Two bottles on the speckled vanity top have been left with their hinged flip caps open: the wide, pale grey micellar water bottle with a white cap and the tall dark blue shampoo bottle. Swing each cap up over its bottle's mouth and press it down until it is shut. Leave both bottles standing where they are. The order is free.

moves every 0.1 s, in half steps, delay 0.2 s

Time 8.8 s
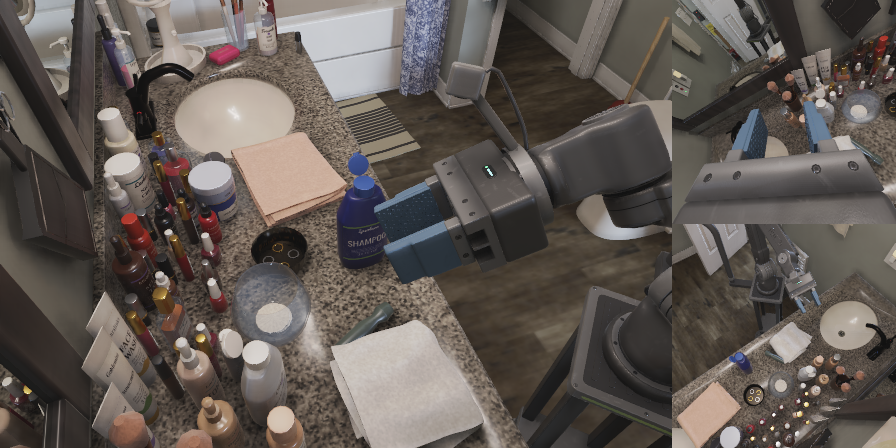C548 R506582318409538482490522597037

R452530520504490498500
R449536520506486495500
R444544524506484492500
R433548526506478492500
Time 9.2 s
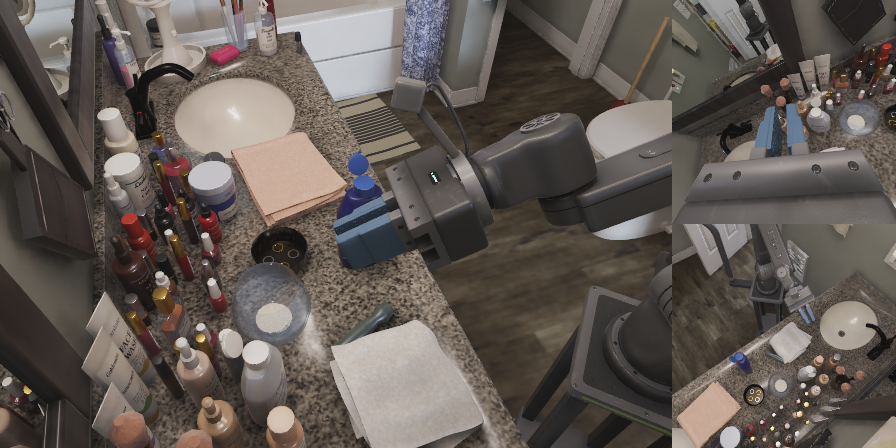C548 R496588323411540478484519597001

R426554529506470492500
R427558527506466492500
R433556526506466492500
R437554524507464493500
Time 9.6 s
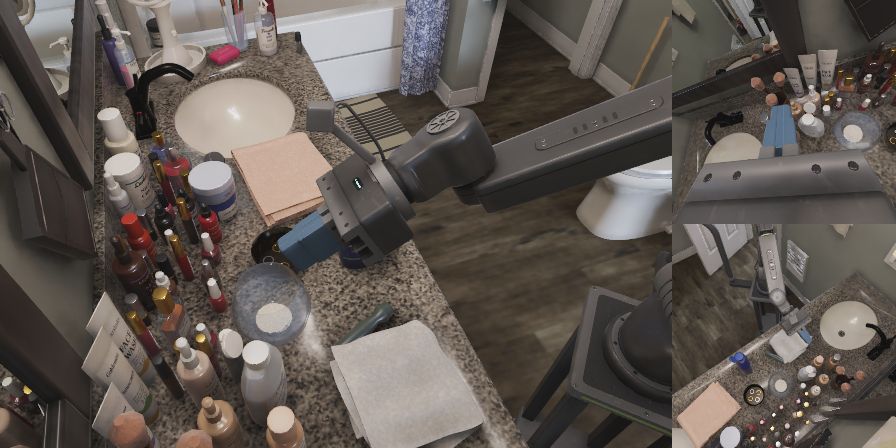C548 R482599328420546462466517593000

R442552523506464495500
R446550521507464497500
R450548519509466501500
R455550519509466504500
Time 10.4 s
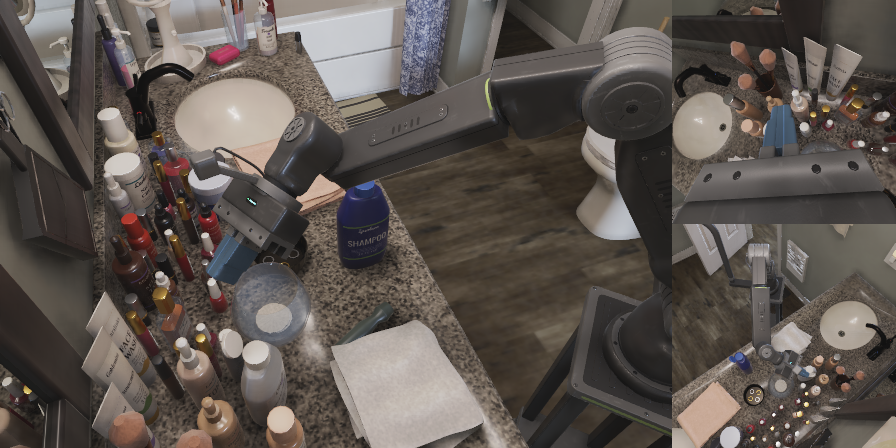C548 R460621337447554434425506565000

R481530509505482506500
R490514503504492505500
R497504500
R500500500500500500500
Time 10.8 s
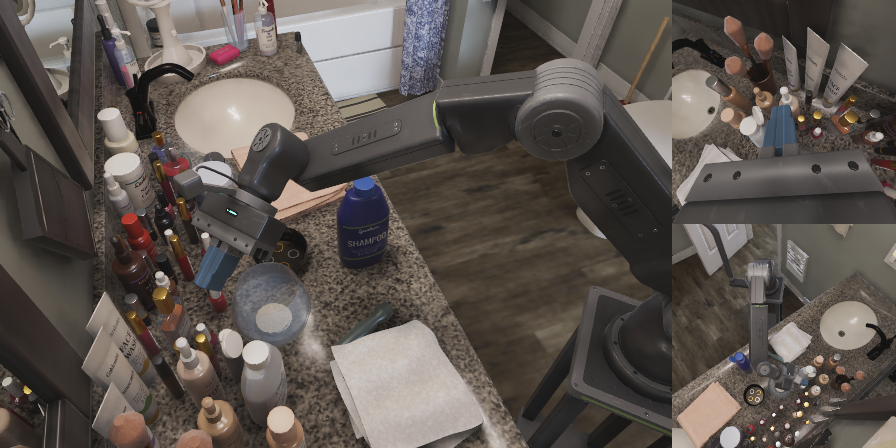C548 R456627339455554429416501554000

R500500500
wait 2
R497504490
R496512475
R494520464500498500500
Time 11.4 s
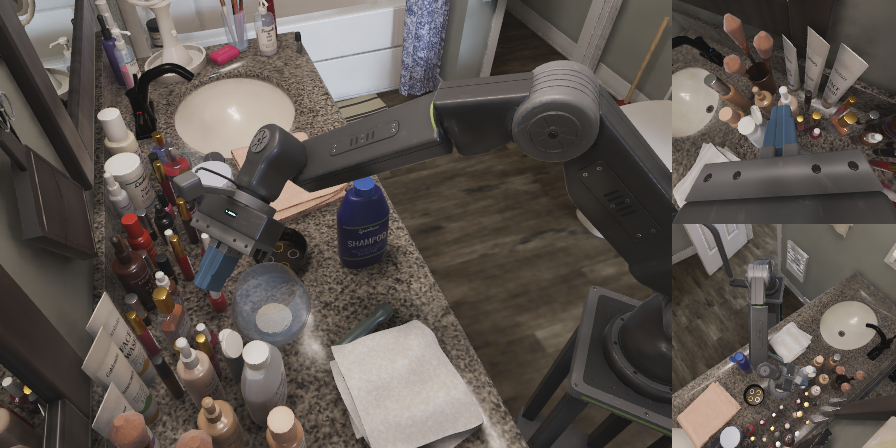C548 R455628338455554429416500554000

R493524461
R494528464
R497528469500498500500
R501524474
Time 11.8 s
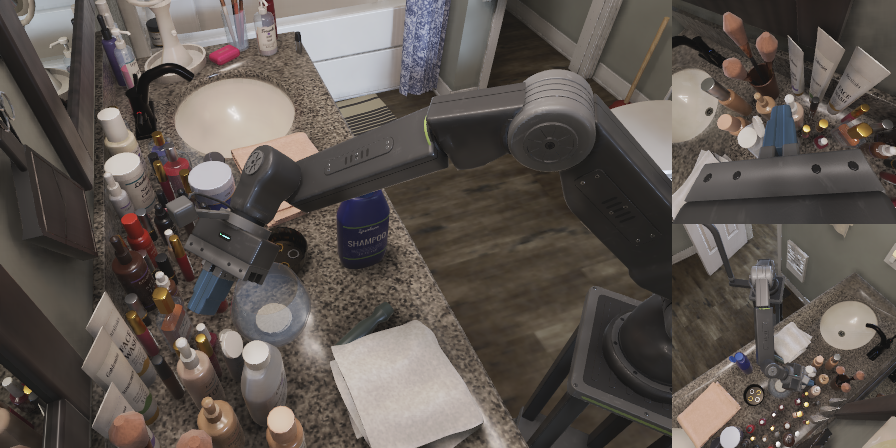C548 R454632331456554428415500553000

R504520476
R510510482
R516498491
R521486498
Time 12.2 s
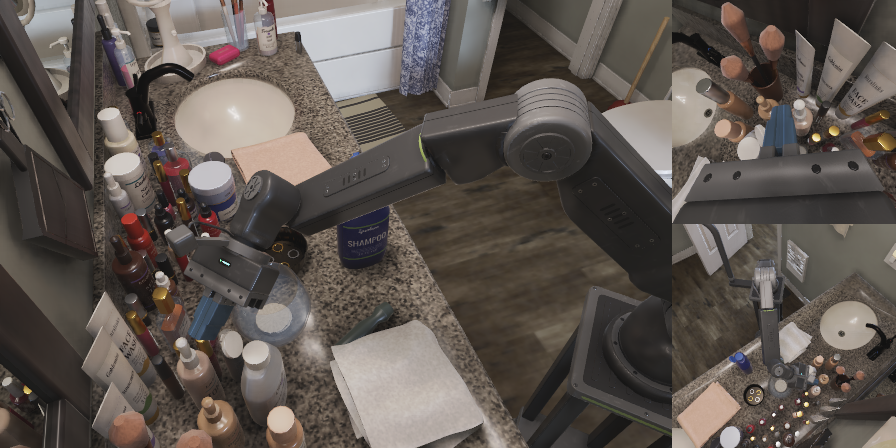C548 R455637326456554428415500552000

R523482499
R526484498
R529488496
R531494497
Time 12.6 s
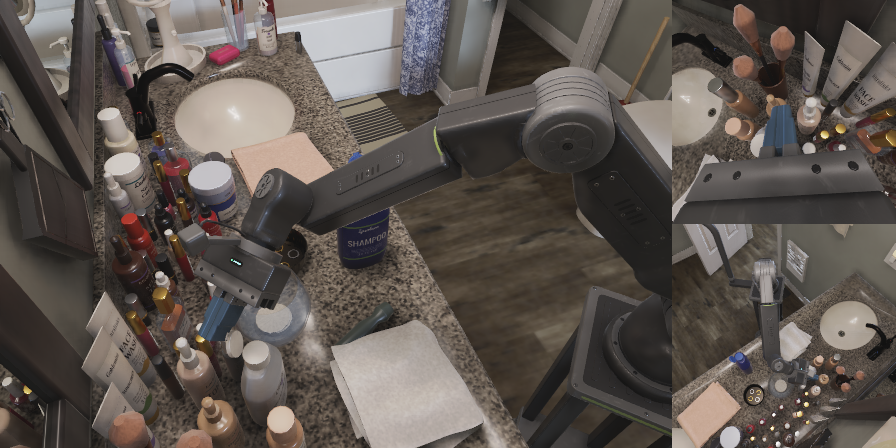C548 R459633325456554428415500552000

R531500497
R529508496
R525514496
R519518497
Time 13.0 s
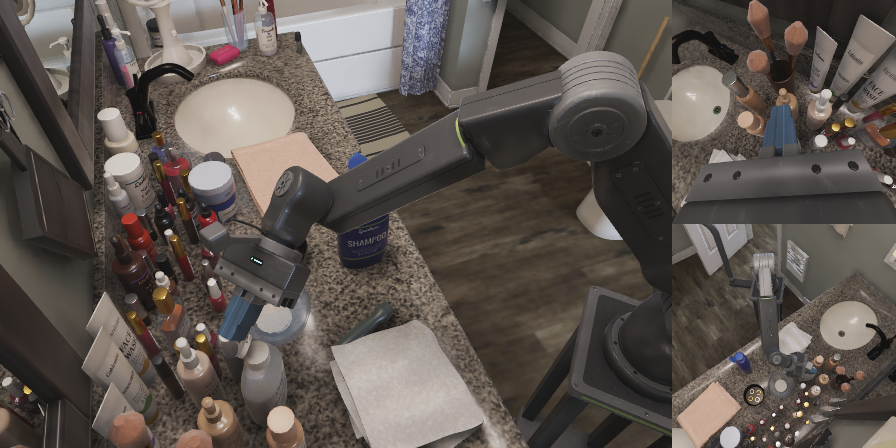C548 R466633324456554428415500552000

R513518499
R508518499
R504518501
R501518498
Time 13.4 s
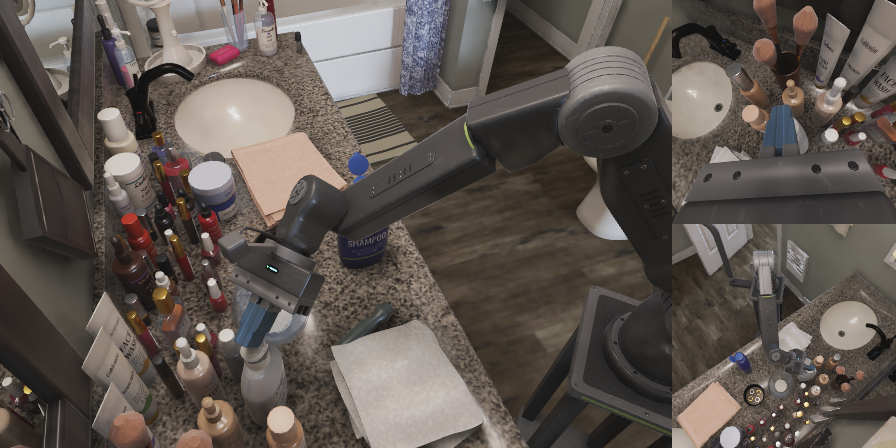C548 R469637324456554428415500552000

R500522500
R501522498
hold
hold
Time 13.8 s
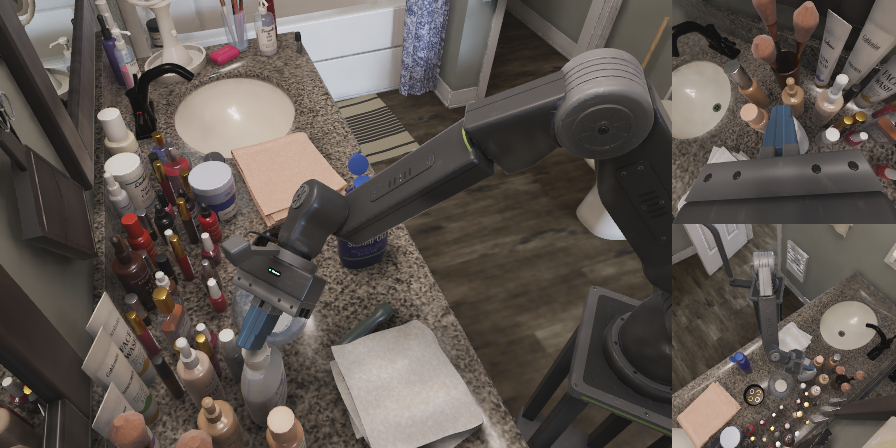C548 R469638324455553428415499552000

R503502500
R504480501502502497500
R507454515502508504500
R513436534501514508500
R523436558503522507500
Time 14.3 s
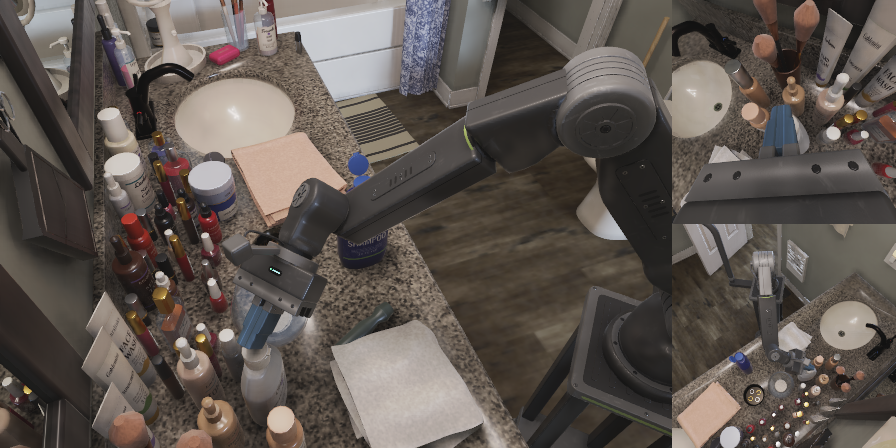C548 R469636324456554428415500553000

R530442575502528504500
R535454586502532501500
R540462589500532500500
R542470593500534500500
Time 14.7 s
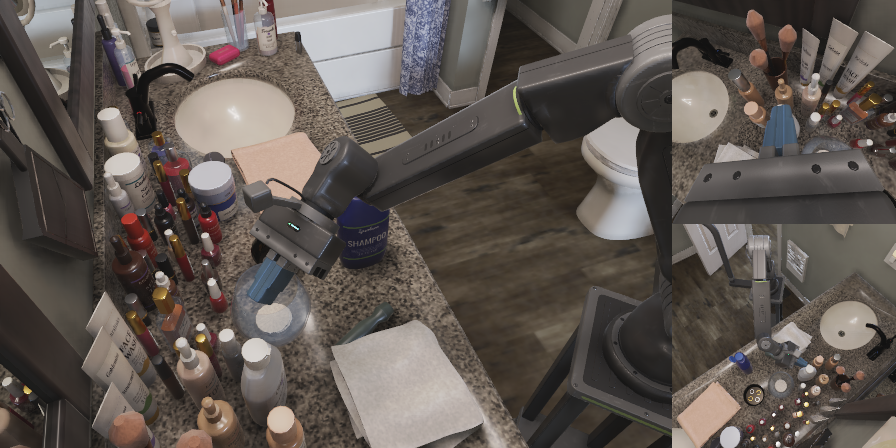C548 R474624335443552437424495565000

R541476595500534497500
R543482596500534497500
R544484597500534497500
R544488597500536497500
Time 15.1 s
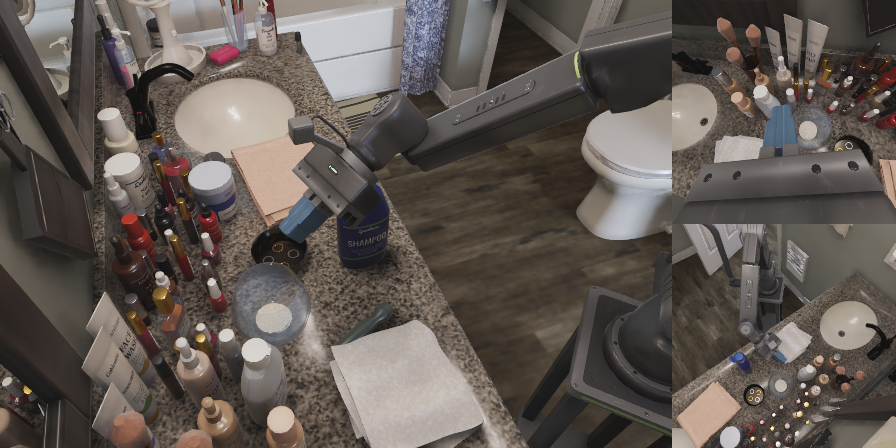C548 R483617354430553452442496581000

R543492599500536497500
R543496599498534499500
R545496600498534499500
R546500598500534497500
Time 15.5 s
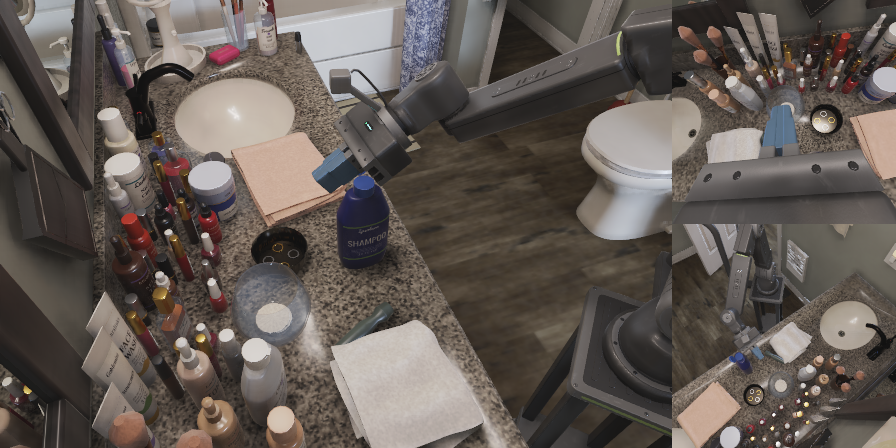C548 R492614375421554471464497593000

R546502598498532496500
R546506598498532496500
R545508595498532496500
R537508580500526497500
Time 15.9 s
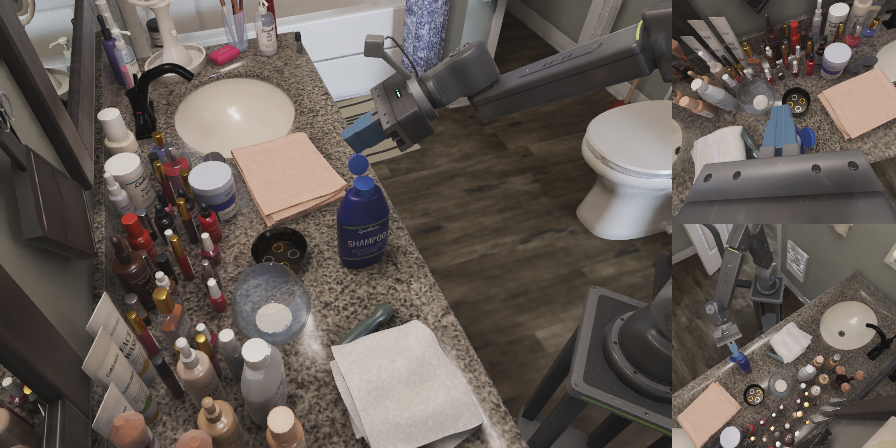C548 R503614398417555492490499599000

R529508559500518497500
R516506533
R505502511500504500500
hold
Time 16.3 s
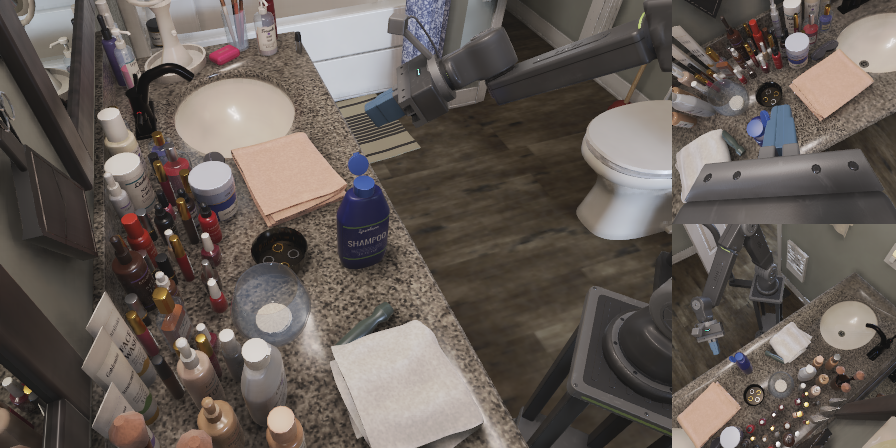C548 R510615412417556505506500600000

hold
R500500500
R494508498
R481520492
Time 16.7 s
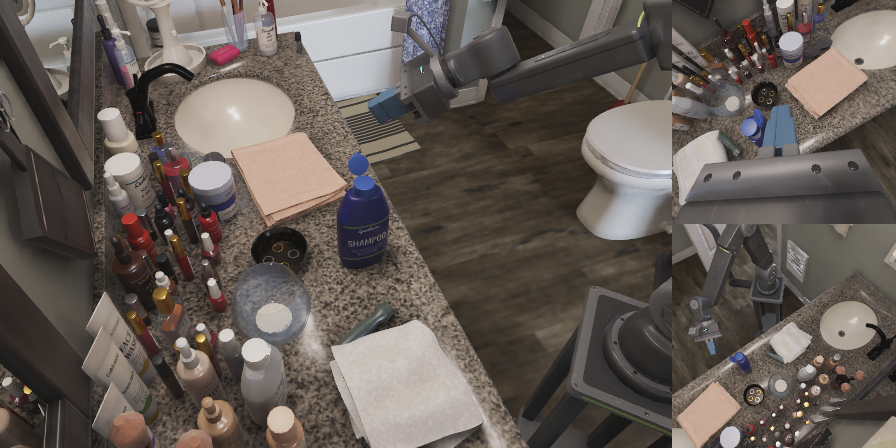C548 R511616414417556506507500600000

R472530488
R469534488500502500500
R469536488
R474534489500502500500
